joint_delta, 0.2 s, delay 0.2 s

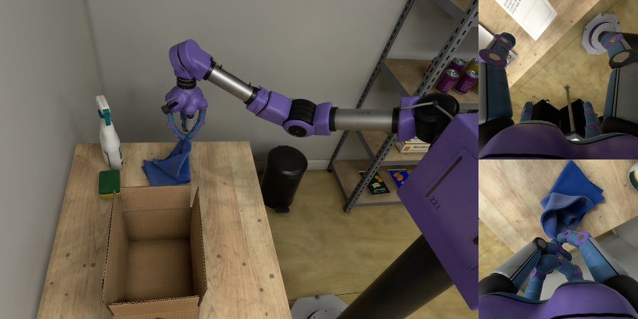R joints 55 32 57 102 -160 142, 674 -534 140, 1 19 -98, 10 -98 -18, 0, tips 0 22 145, 10 0 178, 0 -24 104, -11 0 179. L joints -1 137 118 -70 81 -93, 444 406 299, 0 0 -100, 0 -100 0, 195, tips 0 110 179, 110 0 179, 0 -110 179, -110 0 179. Camera 781 300 940, -24 -64 -73, -97 21 13

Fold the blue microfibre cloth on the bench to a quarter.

R501500499499500500501t500506490i494500498m500499506r505500497
